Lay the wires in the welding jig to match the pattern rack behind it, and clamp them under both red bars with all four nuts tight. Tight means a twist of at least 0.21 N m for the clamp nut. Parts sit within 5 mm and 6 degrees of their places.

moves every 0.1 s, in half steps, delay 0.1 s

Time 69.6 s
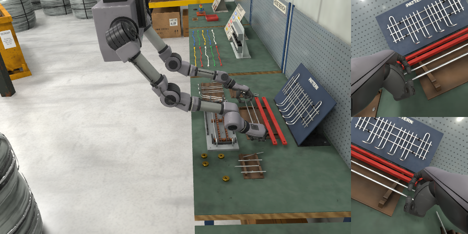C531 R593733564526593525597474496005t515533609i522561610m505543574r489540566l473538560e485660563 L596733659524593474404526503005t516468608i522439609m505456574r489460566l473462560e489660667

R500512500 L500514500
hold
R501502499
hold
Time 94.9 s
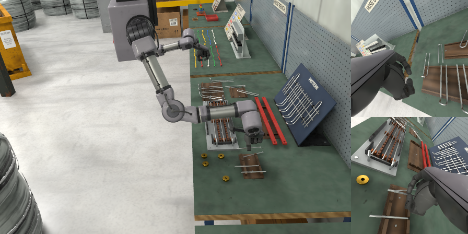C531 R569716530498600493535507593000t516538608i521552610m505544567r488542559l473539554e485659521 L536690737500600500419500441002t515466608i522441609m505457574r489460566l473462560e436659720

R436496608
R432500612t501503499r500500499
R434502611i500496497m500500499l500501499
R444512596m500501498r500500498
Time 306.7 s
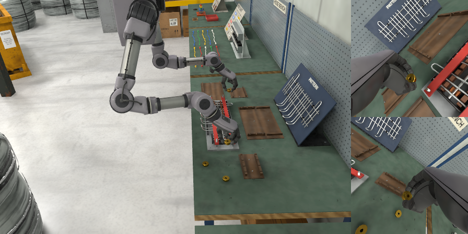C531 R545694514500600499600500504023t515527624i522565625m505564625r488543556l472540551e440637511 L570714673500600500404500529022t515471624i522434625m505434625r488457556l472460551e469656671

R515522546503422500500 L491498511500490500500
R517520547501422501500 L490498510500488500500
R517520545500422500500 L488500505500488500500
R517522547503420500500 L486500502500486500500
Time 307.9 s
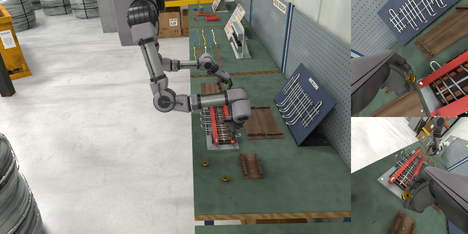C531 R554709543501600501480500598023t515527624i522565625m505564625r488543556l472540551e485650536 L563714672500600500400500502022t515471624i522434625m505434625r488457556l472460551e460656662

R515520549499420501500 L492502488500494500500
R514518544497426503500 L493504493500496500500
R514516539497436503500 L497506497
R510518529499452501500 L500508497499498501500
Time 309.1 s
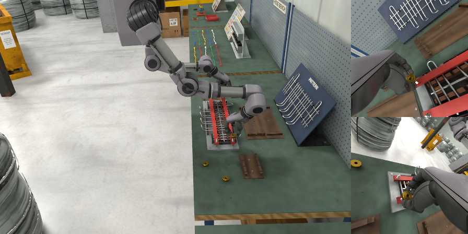C531 R558717554500600500423500564023t515527624i522565625m505564626r488543556l472540551e505645557 L562717670500600500400500498022t515471624i522434625m505434625r488457556l472460551e459655659

R501510501 L499510501
R501510501 L499510501
R500510503 L499510501
R499512501 L499512501
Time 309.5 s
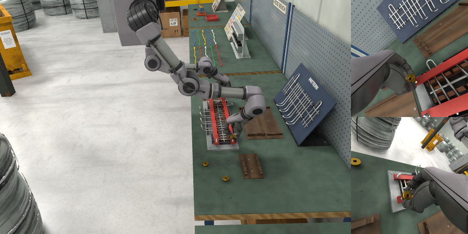C531 R558719555500600500423500564023t515527624i522565625m505564626r488543556l472540551e506645557 L561719670500600500400500498022t515471624i522434625m505434625r488457556l472460551e459655660

R500512500 L500512500
R500512500 L500512500
R500510500 L500510500
L500506500
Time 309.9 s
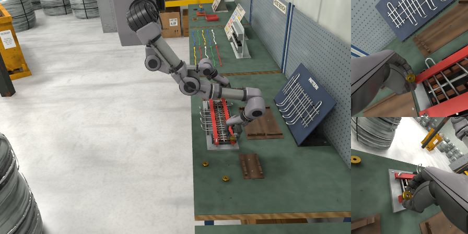C531 R558721555500600500424500564023t515527624i522565625m505564626r488543556l472540551e508644557 L561722670500600500400500498022t515471624i522434625m505434625r488457556l472460551e459656660

hold
hold
R501502501500522500500 L500500503500522500500
R501500501500546500500 L500500503500546500500
R501500501500574500500 L500500503500574500500
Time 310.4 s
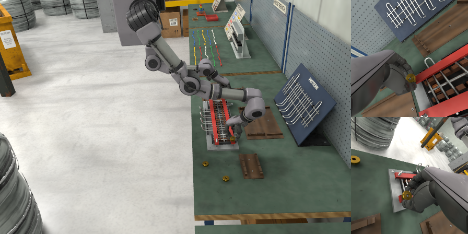C531 R558721555500600500431500572023t515527624i522566625m505564626r488543556l472540551e505645555 L561722670500600500400500509022t515472624i522435625m505434625r488457556l472460551e460656664

R503502500499594499500 L501500501500594500500
R501502499500604497500 L501500501500606500500
R503502497501608499500t500514497m500495498 L501500501499610501500
R503500497501608499500 L501500501499608501500
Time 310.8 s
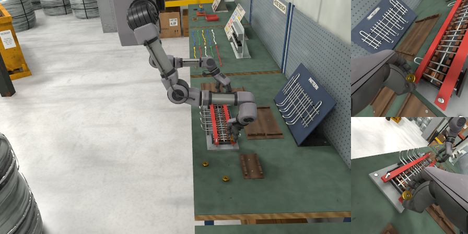C531 R558721555500600499492501600023t515527624i522566626m505564626r488543556l472540551e486652546 L561722670500600501429499570022t516472624i522435625m505434625r488457556l472460551e470656679

R502500496501606499500 L503500503499606501500
R500502497500606497500 L504500502499606501500
R502502496500608497500 L504500502499608501500
R500500497499606499500 L503500500499606501500
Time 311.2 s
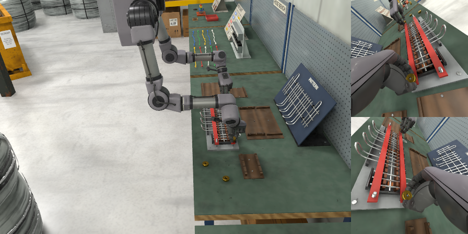C531 R558721554499600500565500576023t514527624i522566626m505564626r488543556l472540551e466656549 L561722671501600500499500600022t516472624i522435625m505435625r488457556l472460551e491652681

R500500497499606499500 L504500499501606501500
R499502496497608497500 L504500499501608501500
R499500496497598497500t502510497i500493498m500496498 L503500497501600501500t499489497i500506498m500505498
R500498500499558499500t501503499i500497499m500499499 L503498497501562501500t500496499i500502499m500502499
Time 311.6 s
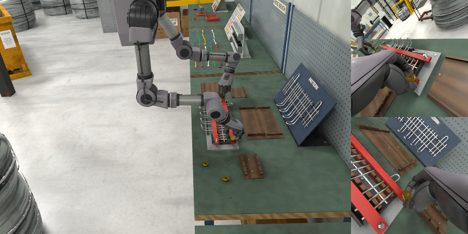C531 R558721554500600501600500508022t514528624i522566626m505563625r488543556l472540551e456656566 L561722671500600500569500572022t516471624i522434625m505434625r488457556l472460551e511643672

R501498499497512500500t500499500i500501500m500501500 L502496496501514501500t500501500i500499500m500499500
R500496500497462500500m500502500 L500494497500460500500
R499494501497424500500t500499500i500501500 L500492497500424500500t500501500i500499500m500499500
R499494501500406500500i500501500m500502500 L497494500500408500500m500499500
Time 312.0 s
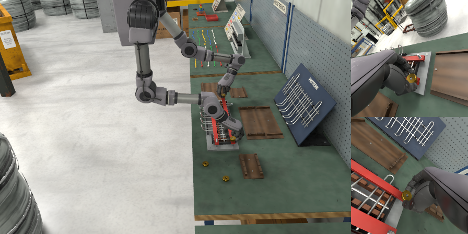C531 R558721554500600500599500511026t514526625i522568626m505565625r488543556l472540551e457656562 L562721671500600500567500574026t516474625i522432626m505433625r488457556l472460551e506646674

R499496501501402501500t500497500i500502500m500503500 L499496501500404500500t500502500i500498500m500497500
R499498501501402501500t500495500i501506500m500507500r500499503l500499502 L497500500500402500500t500505500i500495500m500495500r500501503l500501502
R500498500503402500500t501496500i500505500r500499505l500499504 L499500501499402499500t500504500r500502506l500501504
R501498499503404500500i500502500r500499505l500499504 L499500501499404499500r500502508l500501505
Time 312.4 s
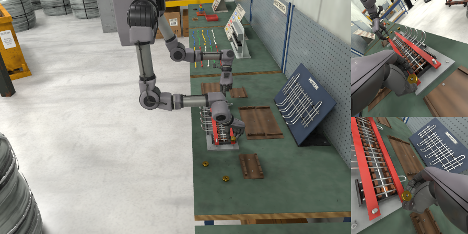C531 R557720554500600499568501573034t514522624i523572626m505570625r488542557l472540552e468655547 L561720670500600501503499600033t516477625i523429625m505430625r488458557l472460551e487653682

R501498499501402501500r500499505l500499505 L499500499499404499500t499501500l500501505
R500500500501402501500r500499505l500499504 L500500500499402499500r500501504l500501504
R500500500501402501500r500499504l500499504 L499500501499402499500l500501504
R500500500501400501500r500499503 L497502500500402497500r500500502
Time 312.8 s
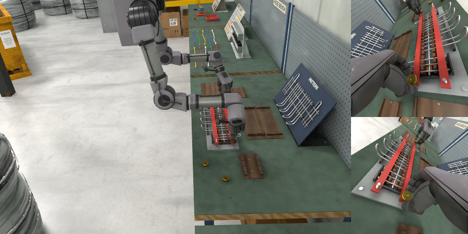C531 R557720554501600500504500600037t515521624i523573626m505573625r489541564l473538558e487652546 L561720671499600500437499578036t515479625i523428625m505428625r489460565l473462557e469656679

R501500501500402503500t500502500i500497500m500498500 L500504500501404499500t500497500i500502500m500502500
R501502501499404501500t500505500i499493500m500495500 L500504500501404499500t500494500i500505500m500505500
R503504503499408501500t500505500m500495500 L500504500501408499500
R499502501500438503500t500505500i499493500m500495500 L500504497501440499500t500495500i500505500m500505500
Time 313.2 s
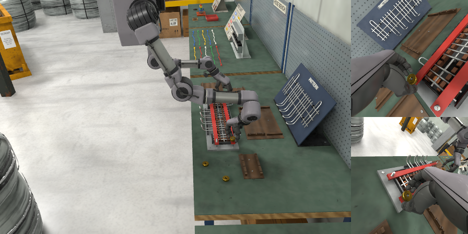C531 R558721554501600500438500578030t515524624i522569626m505570625r489540566l473538559e505645555 L561721671499600499402499518029t515475625i522431625m505431625r489460566l473462559e460656664

R500500500t500504500i500499499m500495500 L500504497t500495500i500505500m500505500
R500500500499512501500t500504500m500495500 L500502500501514499500t500499500i500505500m500499500
R500500500499542501500t500502499i500495498m500499499 L499502499501542499500t500497499i500501499m500501499
R499502499500572500500t501507498i499490498m500497498r500500499l500500499 L499502501501572499500t501492498i500503499m500504499r500500499l500500499
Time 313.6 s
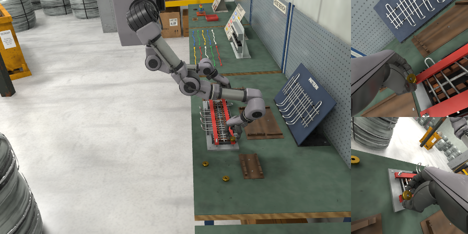C531 R558721554500600500430500572025t515527625i522568625m505566626r489540566l473538559e505645555 L561721670500600499400500509026t515474625i522434626m505433626r489460566l473462560e460656664

R499502499500596500500t502512496i499488498m500495497r500500497l500500497 L499502501500596500500t501486496i500506498m500506498r500500497l500500497
R500500500500606500500t502513497m500493498 L501500501499604501500t501485496i499508498m500507498
R501500499501608499500m500494498r500500497 L503500500499608501500r500500497
R500500497500608497500r500500497l500500498 L503500500499608501500m500507498r500500497l500500498
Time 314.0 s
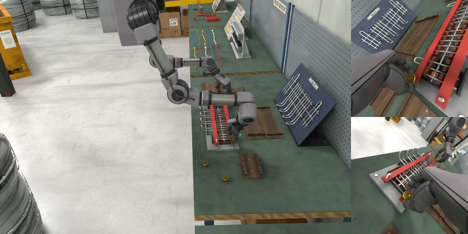C531 R558721554499600499492500600023t515528624i522566626m505565625r489540563l473538557e486652546 L561722671500600501428499570022t515471624i522434625m505434625r489460563l473462557e470656680

R500500497500606497500t502514496l500500498 L501498499499606501500l500500498
R499502499500608497500r500500497l500500498 L501498499499608501500r500500497l500500498
R500502497500608497500r500501497l500501498 L501500499499608501500t500486496r500499497l500500498
R499500499500606497500 L501500499499606501500
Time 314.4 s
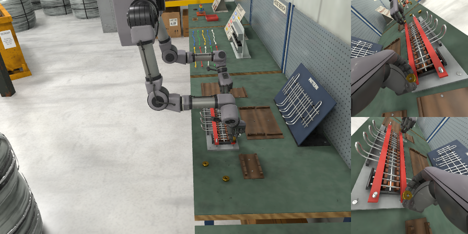C531 R557721554499600500565500576022t515528624i522566626m505565625r489540560l473538555e465656549 L561722671500600501498499600022t515472624i522434625m505435625r489460560l473462555e491652681

R499500499499608499500r500501498l500501498 L501500499499608501500r500499497l500499498
R500502497499606499500 L501500499501606501500
R500500500499598499500r500501498l500501498 L500498497501600501500
R500500500499564499500 L502498496501566501500r500499499l500499498
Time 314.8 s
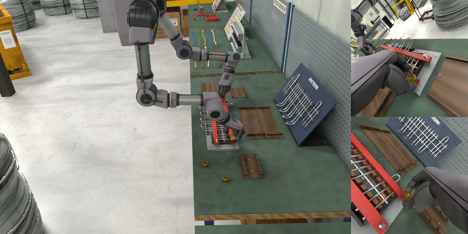C531 R558721554500600501600500508022t515528624i522566626m505565625r488541557l472539552e456656567 L561722671501600500569500572022t515472624i522434625m505435625r488458557l473461553e510643672

L500498497501526501500
hold
hold
R499498499499498501500t501511498i499493498m500497499r500501500 L500498497501496501500t500489497i500505499m500505498l500499500
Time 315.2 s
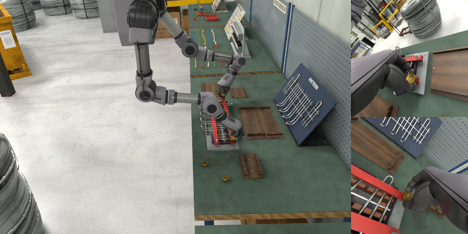C531 R558721555501600501599500490023t515528624i522565626m505565625r488542556l472540551e456655570 L561722671500600500582500557022t515472624i522434625m505435625r488458556l472460551e513642670

R499498499499488501500t500504499i500498499m500499499 L500498497500488500500t500496499i500502499m500502499l500499500
R500496497499456501500t500499500i500501500m500500499r500499500 L501496499500456500500t500501500i500499500m500499500l500501500
R500494497500424500500m500501500r500499500 L501494499500424500500l500501500
R501494499500406500500t500499500 L500494500500406500500i500499500m500499500
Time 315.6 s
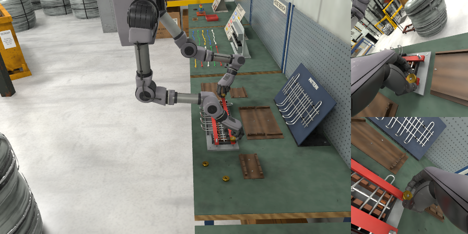C531 R557721554500600500599500511025t515526624i522567626m505566624r488542556l472540551e457656562 L562721671500600500567500574025t515474624i522433625m505434625r488458556l472460551e507645674

R500496500501402499500t500499500i500500499m500501500 L499496501500402500500t501500500m500499500
R499498501503402500500t500497500i500502500m500503500 L499498501499404499500t501502500i500497500m500497500
R499498499501400501500t500494500i501507499m500505500r500499503l500499502 L497500500499402499500t500505500i501495500m500494500r500501503l500501503
R501498499501400501500t500495500m500505500r500499505l500499504 L499502501499402499500r500502506l500501504
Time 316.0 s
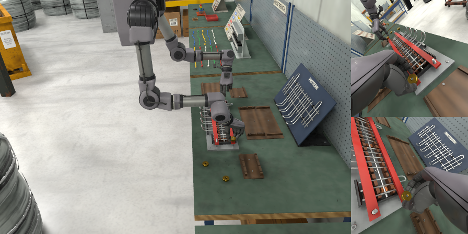C531 R557720554501600499568500573029t515524624i522569626m505568625r488542556l472540551e467655548 L562720671500600501504499600029t515475625i522431625m505432625r488458556l472461551e488653682

R501498501501402501500t500498500i500503499r500498506l500499504 L499502501499402499500i500498500r500503507l500501506
R501498501501402501500r500499506l500499505 L499500501499402499500t500501500r500501506l500501505
R500500500501404501500i500499500r500500505l500499504 L499500501500402497500r500500504l500501504
R501500499501400501500 L497502500501400499500
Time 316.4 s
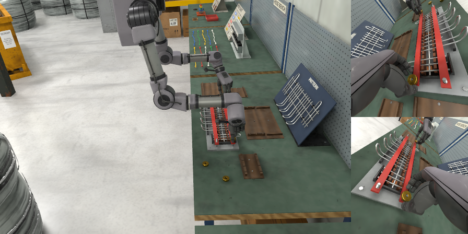C531 R558720554501600499504501600037t515521624i523573625m505572625r489540563l473538557e486652546 L561720671499600500437499578036t515479624i523428625m505428625r489460564l473462557e469656679

R501500501500402503500t500502500m500499500r500500502l500499502 L499504499501404499500t500497500i500501500m500502500r500500502l500500502
R503502503500402503500t500505500i500496500m500496500 L500504500501404499500t500494500i500505500m500505500
R500504503500410503500l500500501 L501504501501410499500
R500502503500438503500t500504500m500496500 L499506499503440497500t500495500i500505500m500505500
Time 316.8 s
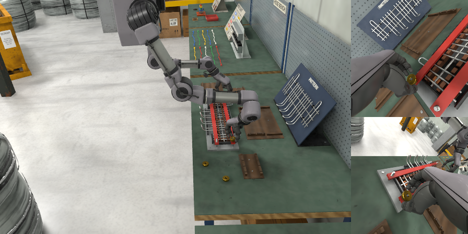C531 R558721554501600501437500578032t515524624i523571625m505570625r489540566l473537559e505645555 L561721671499600499402499517030t515475624i522430625m505431625r489460566l473463560e460656664

R500502503t500504500i500496500m500496500 L499504499503478497500t500495500i500505500m500505500
R499502501499512501500m500496500 L500502500503514500500t500501500i500505500m500505500
R500500500499544501500t500499500i500496500m500496500 L500502500501544501500t500497499i500501499m500501499
R499502499499574501500t500502500i500500499m500499500 L499504501500572500500t501491498i500502499m500503499r500500498l500500499
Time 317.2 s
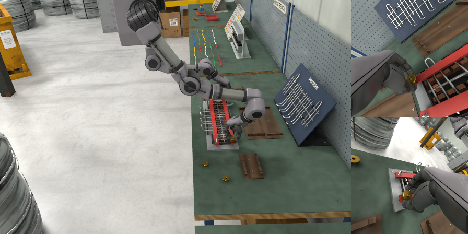C531 R558721554500600500430500572026t515527624i522568625m505567625r489540566l473538560e505645555 L562721670500600500400500509025t515475625i522435626m505435626r489460566l473463560e460656664

R499502499500594500500t501508498i500498499m500497499r500500498l500500498 L499502501500594500500t501484496i500504499m500504498r500500497l500500497
R499500499500606497500t502514497i500495499m500495498r500500497 L499500501500606500500t501484496i499507499m500506498
R500500500501610499500t502514496i500494499m500494497l500500497 L501500501499610501500i499508498m500507498r500500497
R497500500501608499500i499493499m500493498r500500497 L501500501499610501500t500486496r500500497l500500498
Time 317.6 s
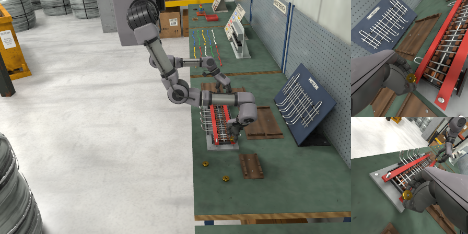C531 R558722554500600499491501600023t514529624i522568625m505566625r489540564l473538558e486652546 L561722671500600501428499569023t516472624i522434626m505434625r489460563l473463557e470656679

R499500501501608499500m500493498r500500497l500500498 L503500500499610501500l500500498
R499500501501606499500i499493499l500500498 L503500500499606501500r500500497l500500498
R500500500501610499500r500500497l500500498 L503498500499608501500l500500498
R500500500500608497500 L501498499499606501500
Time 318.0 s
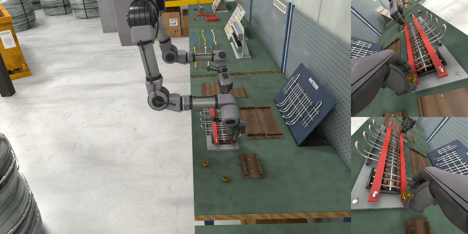C531 R558722554499600500564501577023t514528624i522567625m505565625r489540560l473538555e466656549 L561722671500600501498499600022t516472624i522434625m505435625r489460560l473463555e491652681

R499500501499608499500t502514496r500501497l500501498 L501500499499608501500r500499497l500499498
R499500501499608499500 L501500499501608501500
R500500500499600499500t502510497i500495498m500495498 L501498499501602501500t499489497i500506498m500504498r500500499
R501498501497560497500t501504499i500498499m500498499r500499501l500499500 L500496497501564501500t500497499i500502499m500502499r500501501l500501500
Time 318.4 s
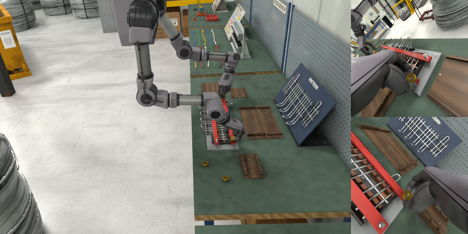C531 R557722554499600501600501508023t514528624i522567625m505565625r488541557l473539553e456656567 L562722671501600500569499572022t516472624i522434625m505435625r488459557l473462553e511643672

R501496501497512497500t500499500i500501500m500501500l500499501 L500496497501512501500t500501500i500499500m500499500r500501502l500501501
R500494500499462499500 L501496499501460501500
R500494500499424501500i500501500m500501500 L501494499501424501500t500499500i500499500
R500494500499406501500t500499500i500501500m500501500 L499494501500408500500t500501500i500499500m500499500
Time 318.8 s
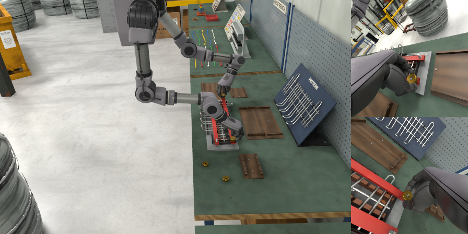C531 R557721554500600500599500511026t514526624i522568625m505566625r489540558l473538554e457656563 L562721671500600500567500574026t515474624i522432625m505434625r489460559l473463554e507645674

R501496499500402500500t500497500i500503500m500503500 L499496501500402500500t500502500i500497500m500497500
R500498500503402500500t500495500i500504500m500506500r500500503l500500502 L499500501499402499500t500505500i501495500m500494500r500500502l500500502
R501498499501402501500m500505500r500500505l500500504 L500500500499402499500t500504500r500500505l500500504
R501498499501402501500r500500505l500500504 L497500500499402499500i500498500r500500505l500500504
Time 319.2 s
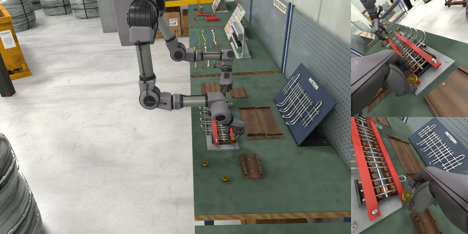C531 R558721554500600499568500573033t514523624i523571625m505571625r489540560l473538555e468655548 L562721671500600501503499600033t515477624i523429625m505430625r489460560l473463555e487653682

R500500500501402501500r500500504l500500503 L497500500499404499500r500500505l500500503
R500500500501402501500r500500503 L499502501499402499500l500500502
R500500500501404501500l500500501 L500500500499404499500
R501500499501402501500 L500500500500402497500l500500501
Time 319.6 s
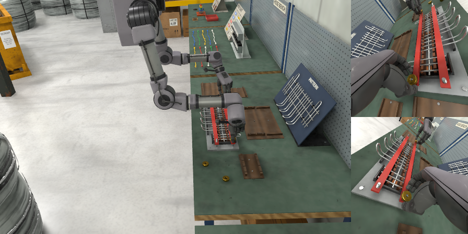C531 R558721554501600499503501600036t514521624i523572625m505572625r489540565l473538559e487652546 L561721671499600500437499578036t515479624i523428625m505428625r489460565l473463559e469656679

R500500500500404503500t501502500i500499500m500498500 L500502500501404499500t500498500i500501500m500502500
R501502501500402503500t501505500i500496500m500495500 L497506500501402499500t500495500i500504500m500505500
R503504503500406503500m500495500 L499506499501408499500i500504500m500505500
R500502503499438501500t500504500i500496500m500495500 L500504497501440499500t500496500i500504500m500505500
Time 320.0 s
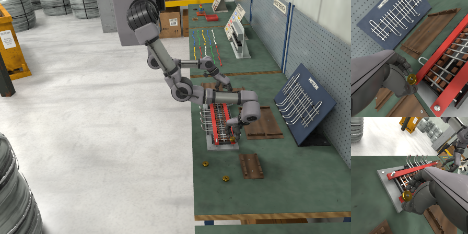C531 R558721554501600501438500578031t515524624i523570625m505569625r489540566l473538559e505645555 L561721671499600499402499518031t515476624i523430625m505431625r489460566l473463559e460656664

R499502501497476503500t500503500i500496500m500495500 L501502499t500496500i500504500m500505500
R497502500497514503500t500503500i500501500m500499500 L499504501501514499500t500501500i500504500m500500499
R500500500499544501500t500501500i500499500m500499500 L500502500501542499500i500505500m500499500
R499502499500572500500t500505499i500497499m500497498r500501499l500500499 L499502501503572500500t500499500i500500499m500501500
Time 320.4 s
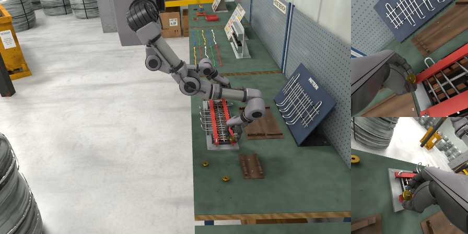C531 R558722554500600500431500572026t515527624i522569625m505567626r489540566l473538559e505645555 L561722671500600499400500509026t515475625i522434625m505434625r489460566l473463559e460656664

R499502499500594500500t501510498i500494499m500494498r500500497l500500497 L500500500500594500500t500492498i500502499m500505499
R497500500501606499500t501513496i499493498m500493497 L499500501499606501500t501487497i500505498m500507498r500500497l500500498
R499500499501608499500r500500497 L500498500499608501500t501485496i499507498m500508497
R499500499501608499500t502513497i499493499m500493498r500500497l500500498 L500498500499608501500i499508498r500500497l500500497
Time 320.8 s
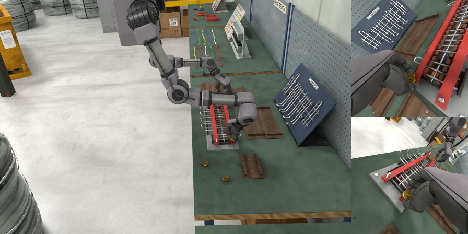C531 R558722554500600499492501600023t515528624i522567625m505565625r489540563l473538556e486652546 L561722671500600501428499570023t516472624i522434625m505435625r489460564l473463558e470656679

R500500500501608499500l500500498 L501498501499608501500r500500497
R499500501501606499500r500500497l500500498 L501498501499606501500l500500498
R499500501501608499500i499492498r500501497l500501498 L503498500499608501500r500500497l500500498
R500500500500606497500 L501498499499606501500
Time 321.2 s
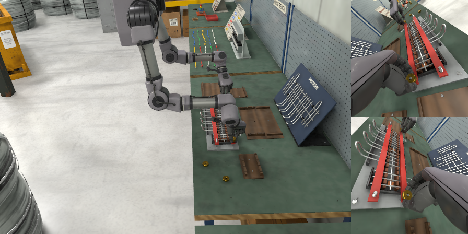C531 R558722554499600500564501577023t515528624i522567626m505565625r489540560l473538554e466656549 L561722671501600501499499600022t516472624i522434625m505435625r489460561l473463556e491652681

R500500500500608497500r500501498l500501498 L501498499500608503500r500499497l500500498
R499500501499610499500 L501498499501608501500
R499500501499600499500 L501498499501600501500t500487497r500499498l500499498
R500500503499564499500t501514496i499493498r500501499l500501499 L501498499501564501500
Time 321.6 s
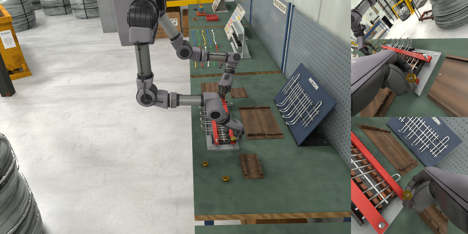C531 R557722554499600501600501509023t515528624i522567625m505564625r488541557l473539552e456656567 L561722671501600500569500572022t516472624i522434625m505436625r488459558l473463554e510643672

L501498499501526501500r500499499l500499498
R500498500499504499500
L501498499
Lm500506498r500499499l500499499
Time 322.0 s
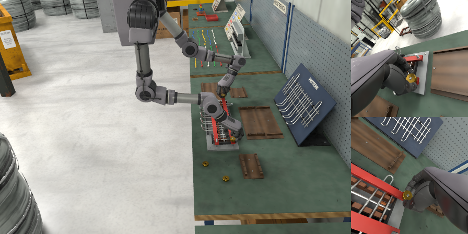C531 R557722554500600500600500490023t514528624i522567625m505565625r488542556l472540551e456656569 L561722671500600500582500558022t516472624i522435625m505436625r488458556l473461551e513642670

hold
L501498499
R501498499 L503498497
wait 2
R501498499500498500500t502507498i500497499m500497499 L501496499500498500500t499493499i500503500m500503499
R501496499500490500500t500501500i500499500m500499500 L501496499500488500500t500501500i500501500m500501500
